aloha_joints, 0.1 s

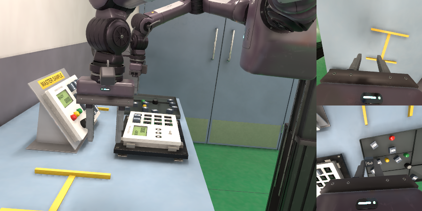R joints 104 37 -125 87 -64 13 -47, 536 -241 110, 0 0 -100, 10 -100 0, 25. L joints 115 69 -125 103 -76 6 -133, 445 383 150, 0 0 -100, 97 26 0, 46. Torso joints 780. Base. Camera 263 893 378, 14 -95 -27, -98 -17 9
[2.002, 1.203, -2.189, 1.795, -1.327, 0.098, -2.320, 0.42, 1.819, 0.649, -2.184, 1.510, -1.119, 0.224, -0.816, 0.23, 0.780, 0.000, 0.000, 0.000]

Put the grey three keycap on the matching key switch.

[2.003, 1.203, -2.189, 1.795, -1.328, 0.098, -2.320, 0.42, 1.834, 0.593, -2.186, 1.575, -1.099, 0.218, -1.060, 0.00, 0.779, 0.000, 0.000, 0.000]
